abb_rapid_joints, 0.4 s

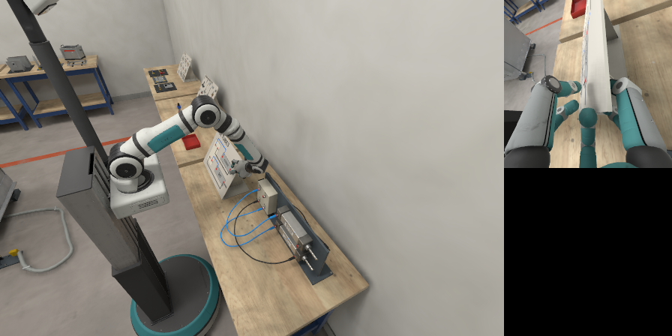R joints 5 59 91 50 66 21, 555 137 194, -25 73 -64, 34 -55 -76, 34, tips 0 -30 146, 28 -9 147, 15 18 142, 12 -17 93, -21 -9 141. Torso joints 920. Base. Camera 197 -819 1090, 33 68 -65, 90 -43 1
MoveAbsJ [4.9,58.7,91.4,50.5,66.5,21.2], vmax, fine, tool0;
g_MoveTo 34.0;
Set_thumb [0.0,-30.5,146.4];
Set_index [28.4,-8.9,147.0];
Set_middle [15.0,18.2,141.7];
Set_ring [12.4,-16.9,93.0];
Set_little [-21.2,-8.7,141.4];
Set_torso [920.0];
Set_base [0.0,0.0,0.0];

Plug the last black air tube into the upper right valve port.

MoveAbsJ [8.3,57.5,90.1,47.1,69.2,22.0], vmax, fine, tool0;
g_MoveTo 33.9;
Set_thumb [0.0,-30.1,146.4];
Set_index [27.6,-8.9,147.0];
Set_middle [14.5,17.8,142.7];
Set_ring [12.1,-16.6,93.0];
Set_little [-20.7,-8.1,142.5];
